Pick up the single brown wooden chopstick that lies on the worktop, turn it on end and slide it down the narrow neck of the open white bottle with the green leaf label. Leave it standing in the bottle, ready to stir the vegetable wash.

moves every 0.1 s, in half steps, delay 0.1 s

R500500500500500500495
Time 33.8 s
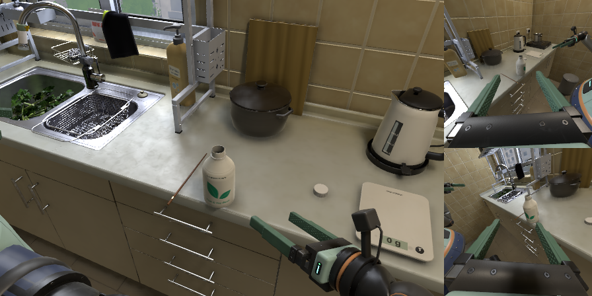C537 R520610344446526580582538543080e518632246 L391586385593524527529494405080e323638343

R494506505498502499500
R484518515492506497492
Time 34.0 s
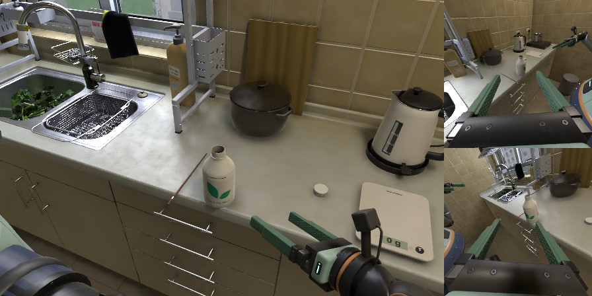C537 R520610345447527580582538542075e517632246 L391586385593524527529494405080e323638343

R470530530486510495500
R459540541483514492495
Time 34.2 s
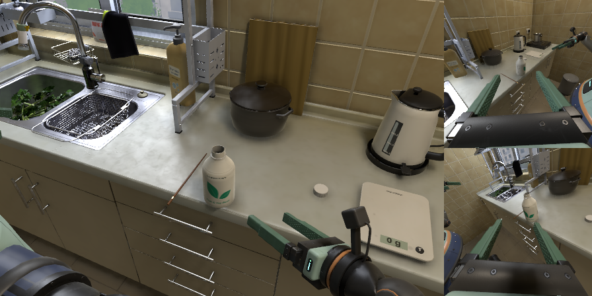C537 R516613348450532581585538537071e517631245 L391586385593524527529494405080e323638343

R449548551480518493500
R444552561479520492495
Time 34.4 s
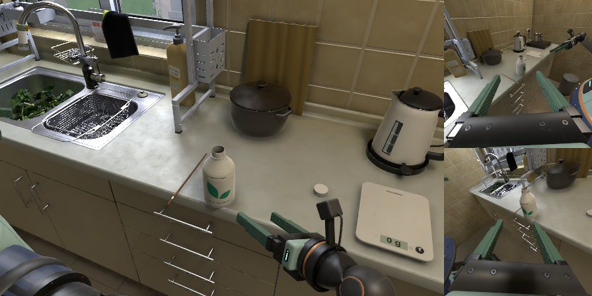C537 R511619353456539581588538529066e519630245 L391586385593524527529494405080e323638343

R445552566480520490500
R448548569480518490500e548482556
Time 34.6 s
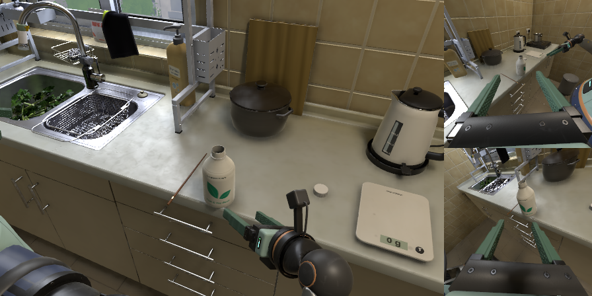C537 R506623359462546581590537522061e521628246 L391586385593524527529494405080e323638343

R448546569482518491495e537504583
R444544568483518492500e513530605
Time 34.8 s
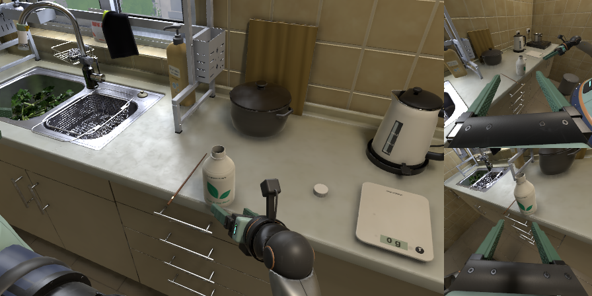C537 R499630368471554579593534511056e528627257 L391586385593524527529494405080e323638343

R435542563482518491495e487550623
R427538557482518491500e464556631
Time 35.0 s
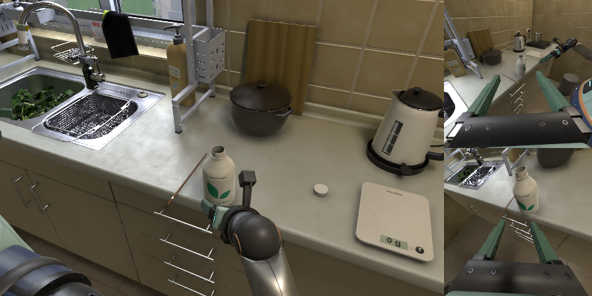C537 R492635375478560577595532502051e527632270 L391586385593524527529494405080e323638343

R423538555483518492495
R425538556484520491500
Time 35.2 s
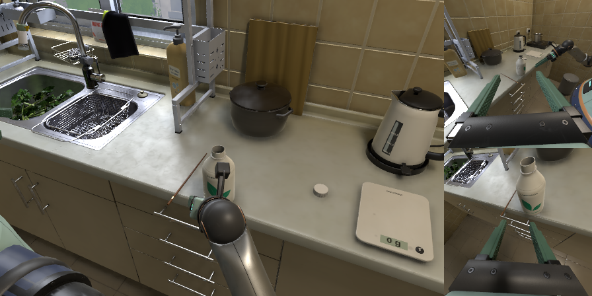C537 R486638379483564575595530496047e524635277 L391586385593524527529494405080e323638343

R428538558483520490495
R433540562484520491500e438506609
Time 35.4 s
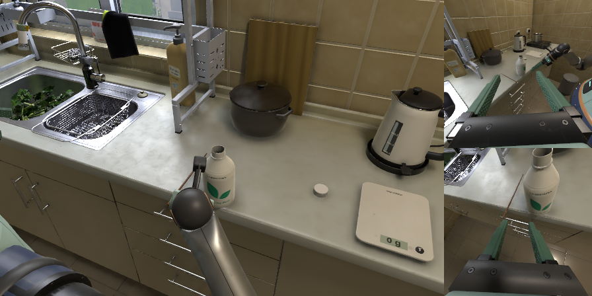C537 R477642386491569572596526487042e517640290 L391586385593524527529494405080e323638344

R438544566486520492495e465476606
R444546568486520492500e484450608
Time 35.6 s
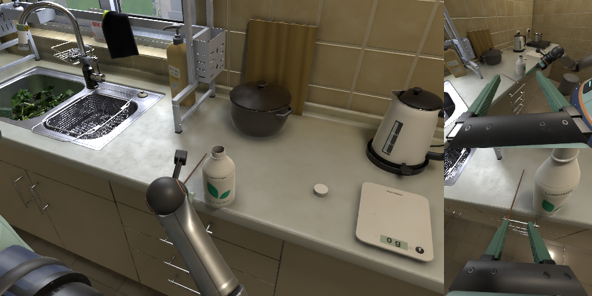C537 R469648394501575567595520476036e508640308 L391586385593524527529494405080e323638344

R457548563486522492500e482444597
R473548555488522493500e473456575
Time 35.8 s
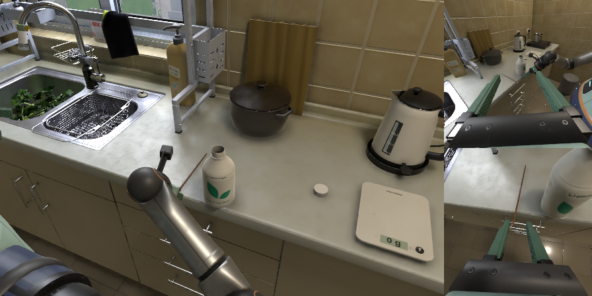C537 R464653402509578562593515467036e506633319 L391586385593524527529494405080e323638343

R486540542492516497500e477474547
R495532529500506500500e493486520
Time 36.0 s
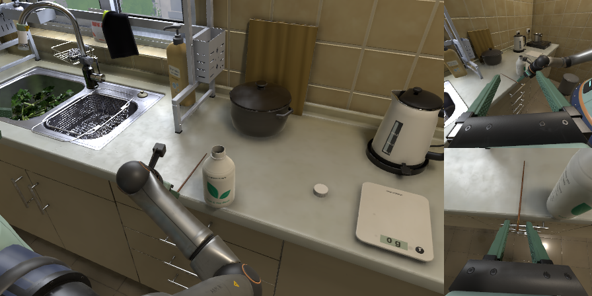C537 R462658407515580559591512460036e503630325 L391586385593524527529494405080e323638343

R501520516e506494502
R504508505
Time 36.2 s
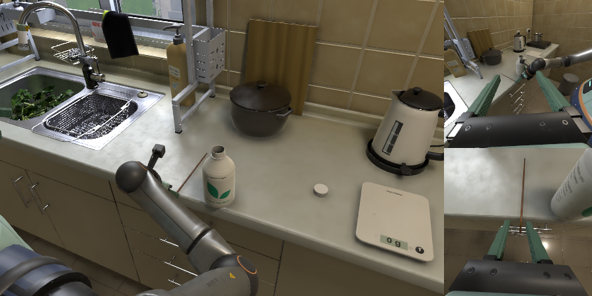C537 R462660409515579560591513460036e504629326 L391586385593524527529494405080e323638343

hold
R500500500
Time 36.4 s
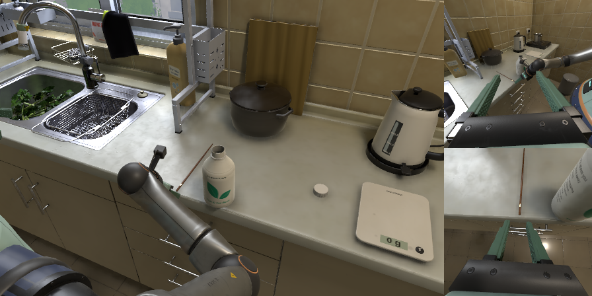C537 R462661409515579560591513460036e504629325 L391586385593524527529494405080e323638343

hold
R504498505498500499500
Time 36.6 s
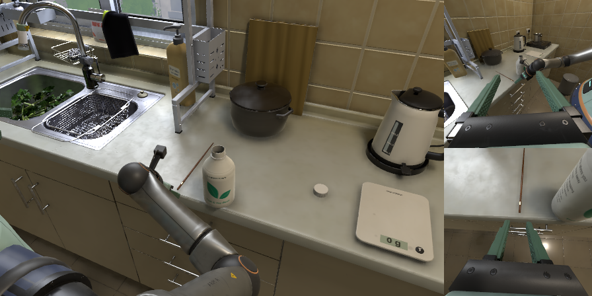C537 R462661409515579560591513460036e504629325 L391586385593524527529494405080e323638343

R506494515497500498500e501484516
R509488527496500495500e503464530
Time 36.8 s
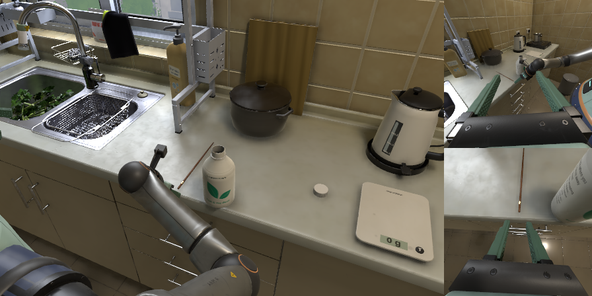C537 R463660410515579559591512460036e504629326 L391586385593524527529494405080e323638343

R515484539493500492500e503446542
R518484546493500490500e498440546
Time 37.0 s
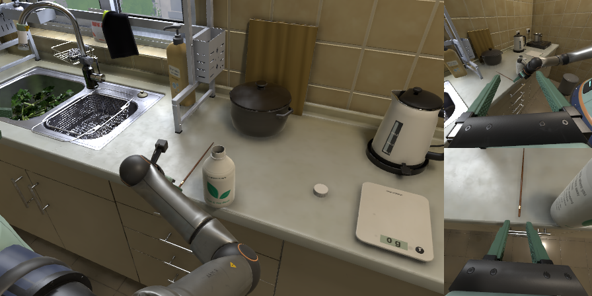C537 R464658414518580557591508460036e504622331 L391586385593524527529494405080e323638343

R516490545493500490500e490446543
R512498537494500491500e489458532
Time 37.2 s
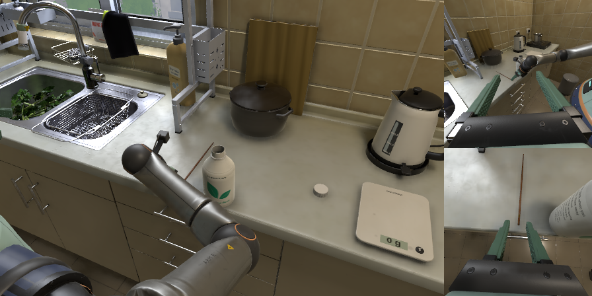C537 R466657419521581555591503460036e503616336 L391586385593524527529494405080e323638343

R507508523498500493500e492476517
R503512510e498488506
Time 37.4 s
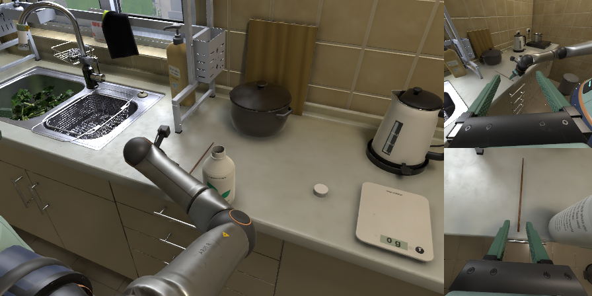C537 R467658422524581554591500459036e502613338 L391586385593524527529494405080e323638344

R500506503e500496500
hold
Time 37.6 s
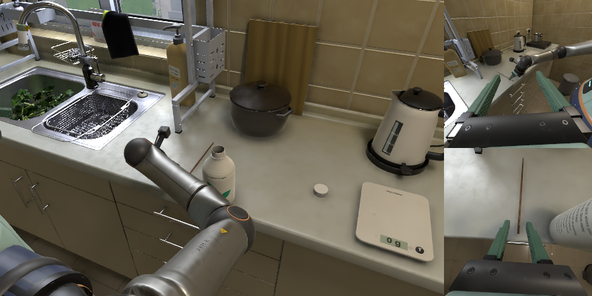C537 R467659423524581554591500459036e502613339 L391586385593524527529494405080e323638344

hold
hold
R500502500500498500490
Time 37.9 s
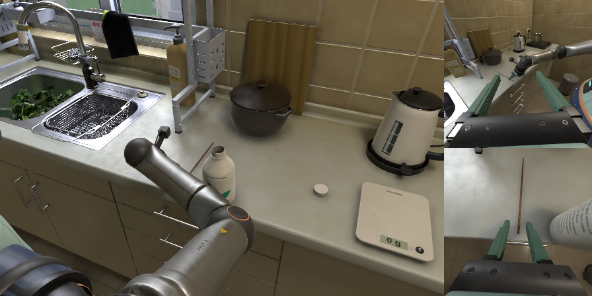C537 R467659423524581554591500460036e502613339 L391586385593524527529494405080e323638343

R502506501
R503510502500500500485e504494501
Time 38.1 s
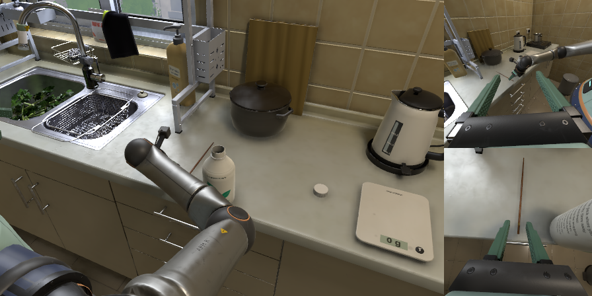C537 R467659423523581554592500460026e502613338 L391586385593524527529494405080e323638343

R503512502
R503510502
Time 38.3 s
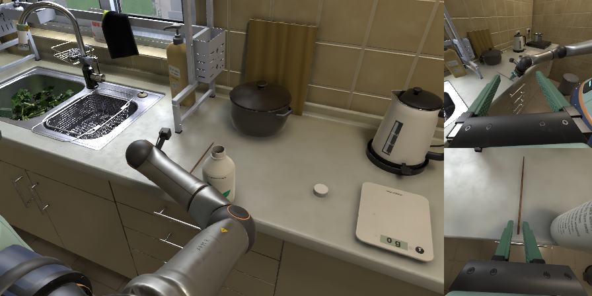C537 R468660423524581554592500460020e502612339 L391586385593524527529494405080e323638343

R502512501
R503510502e503492502
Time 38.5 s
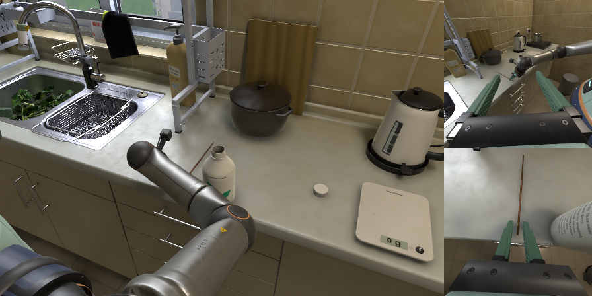C537 R468662423524581554592500460020e502612338 L391586385593524527529494405080e323638343

R502510501e505488504
R502510501e503492502
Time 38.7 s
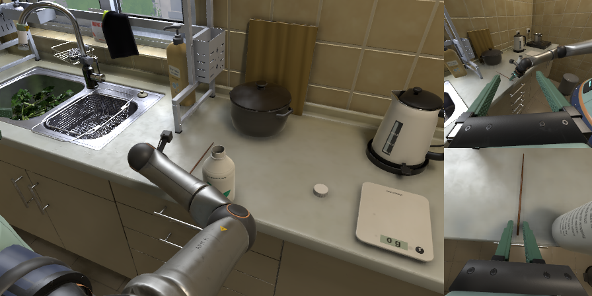C537 R468663423524581554592500460020e502612339 L391586385593524527529494405080e323638343

R500508500e502496501
R500506500
